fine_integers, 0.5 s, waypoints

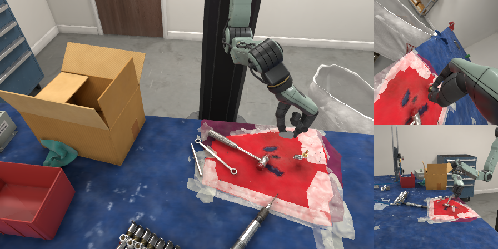R 585 189 114, 27 0 -96, 0 100 0, 7, tips 22 37 149, 21 72 150, 8 54 76, -14 52 67. Camera 1124 -67 681, -68 -8 -73, -12 99 0
58496,18896,11426,26,28666,-67,688,2172,3705,14877,2116,7170,15025,826,5436,7572,-1430,5188,6691

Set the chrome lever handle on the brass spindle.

59248,20500,12386,37,25663,-31,46,2272,5004,14478,2315,5875,14527,824,5434,7582,-1432,5191,6683
